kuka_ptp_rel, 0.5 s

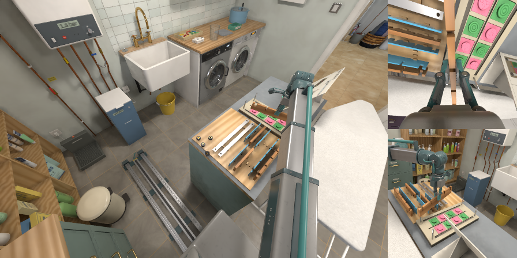R joints -23 98 169 174 2 -96 96, 788 322 1006, 3 5 -100, 95 30 4, 11. Torso joints 630. Base. Camera 6 225 1613, 42 45 -79, 73 -68 0

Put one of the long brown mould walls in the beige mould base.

PTP_REL {A1 0.88, A2 -2.60, A3 45.6, A4 45.4, A5 0.67, A6 3.96, A7 13.94}
GRIP(0.0)
